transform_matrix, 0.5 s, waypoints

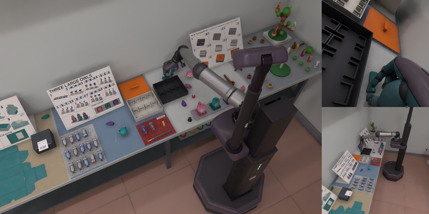R 730 154 22, 0 0 -100, 21 98 0, 8, tips 15 31 124, 16 63 125, 7 43 74, -9 40 66, -21 39 59. Base. Camera -516 725 1526, 54 -21 -81, -42 -90 -5
matrix: -0.978 0.211 0.001 0.730 0.211 0.978 0.000 0.154 -0.001 0.000 -1.000 0.022; gripper: 0.008; thumb: 0.015 0.031 0.124; index: 0.016 0.063 0.125; middle: 0.007 0.043 0.074; ring: -0.009 0.040 0.066; little: -0.021 0.039 0.059
base: 0.000 0.000 0.000

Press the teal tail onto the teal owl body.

matrix: -0.977 0.211 0.002 0.730 0.211 0.977 0.000 0.154 -0.002 0.000 -1.000 0.022; gripper: 0.000; thumb: 0.015 0.037 0.124; index: 0.016 0.057 0.125
